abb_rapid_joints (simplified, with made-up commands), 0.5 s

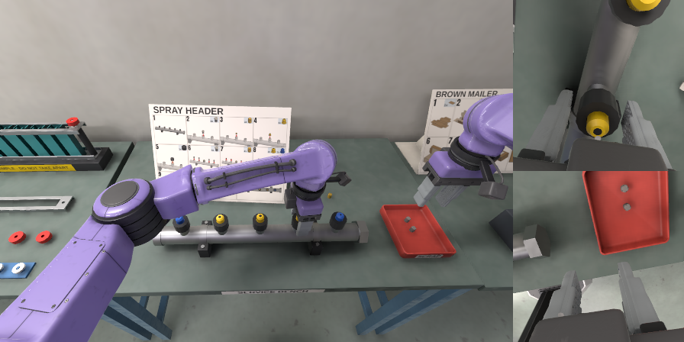R joints 143 75 45 107 -39 -114 65, 454 -394 201, 0 0 -100, -1 -100 0, 40. L joints 84 -1 96 77 -59 -117 -147, 457 -110 106, 0 0 -100, 99 11 0, 52. Torso joints 725. Base. Head 0 46. Camera 131 0 622, 70 0 -72, 0 -100 0
T_ROB_R: MoveAbsJ [143.1,74.8,44.9,106.6,-38.6,-114.2,65.1], v10, fine, tool0;
T_ROB_R: g_MoveTo 39.8;
T_ROB_L: MoveAbsJ [83.6,-1.5,96.2,76.8,-58.8,-116.6,-147.0], v10, fine, tool0;
T_ROB_L: g_MoveTo 52.3;
Set_torso [724.7];
Set_base [0.0,0.0,0.0];
Set_head [0.0,45.7];

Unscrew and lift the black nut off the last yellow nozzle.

T_ROB_R: MoveAbsJ [143.1,74.8,44.9,106.6,-38.6,-114.1,65.0], v10, fine, tool0;
T_ROB_L: MoveAbsJ [84.7,-1.5,94.9,76.6,-58.1,-115.2,-140.5], v20, fine, tool0;
T_ROB_L: g_MoveTo 26.9;
Set_base [-0.1,0.0,0.0];
